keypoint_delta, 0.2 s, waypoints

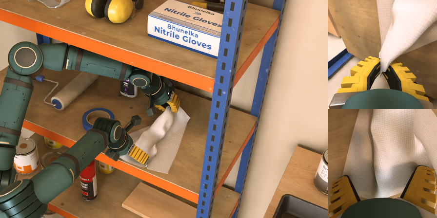R -67 1049 1071, 31 85 43, 81 0 -58, 87. L 65 964 1203, 52 83 21, -80 40 45, 4. Camera 2006, 3 63 78, 100 -4 0

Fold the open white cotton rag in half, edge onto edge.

R509503500491500502502500502 L500500500496501502503498498
